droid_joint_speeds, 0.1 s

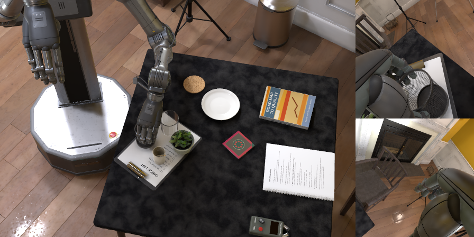R joints 117 0 41 11 -116 32, 703 102 1546, 0 0 -100, 100 0 0, 114, tips 18 -13 147, 25 124 148, 5 125 149, -15 125 145, -33 123 122. L joints 5 26 114 40 -80 -15, 535 330 840, 0 0 -100, -87 50 0, 70, tips 19 -18 148, 25 -109 150, 4 -104 149, -15 -102 145, -31 -101 131. Torso joints 800. Camera 1628 283 2614, -53 9 -84, 17 99 -1

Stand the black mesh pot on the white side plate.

[0.00, 0.00, 0.00, 0.00, 0.00, 0.00, 0.00, 0.000, 0.000, 0.000, 0.000, 0.000, 0.000, 0.000, 0.000, 0.000, 0.000, 0.000, 0.000, 0.000, 0.000, 0.000, 0.06, 0.08, 0.12, 0.06, -0.12, 0.14, 0.52, 0.000, 0.000, 0.000, 0.000, 0.000, 0.000, 0.000, 0.000, 0.000, 0.000, 0.000, 0.000, 0.000, 0.000, 0.000, 0.000]
